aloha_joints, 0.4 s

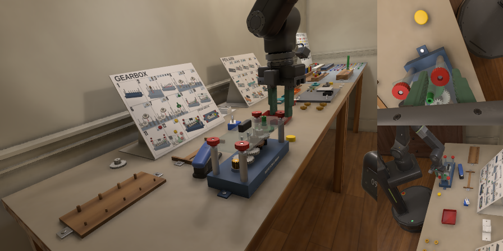R joints 44 30 110 0 40 -83, 279 -299 119, 0 0 -100, -63 78 0, 36. Torso joints 471. Base. Camera 437 336 287, 14 -95 -28, -99 -11 -12
[0.763, 0.517, 1.923, 0.003, 0.700, -1.441, 0.32, 0.471, 0.000, 0.000, 0.000]

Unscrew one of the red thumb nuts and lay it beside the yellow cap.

[0.762, 0.516, 1.924, 0.001, 0.698, -0.469, 0.32, 0.471, 0.000, 0.000, 0.000]
